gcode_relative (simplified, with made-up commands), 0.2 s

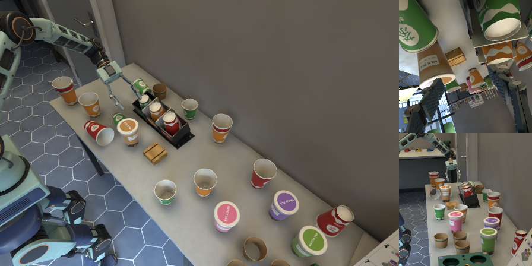R 549 77 168, 1 -81 -59, 99 -9 14, 82. Base. Camera 175 -659 915, 49 40 -78, 69 -72 6

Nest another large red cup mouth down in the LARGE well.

G91 G1 X-36.9 Y27.5 Z-3.6 A4.8 B1.5 C2.1 S81.8
